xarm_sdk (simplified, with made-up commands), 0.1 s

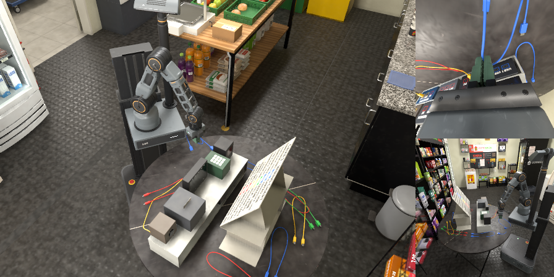R 266 226 161, 0 0 -100, -34 94 1, 3. Base. Camera 1534 -181 1535, -65 25 -72, 34 94 1
arm.set_servo_cartesian([265.6, 226.0, 161.1, 179.7, -0.1, -160.1])
arm.set_gripper_position(25)
base.move(0.0, 0.0, 0.0)

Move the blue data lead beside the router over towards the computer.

arm.set_servo_cartesian([275.0, 201.9, 135.0, 179.9, 0.0, -160.1])
arm.set_gripper_position(3)
base.move(-0.1, 0.0, 0.0)
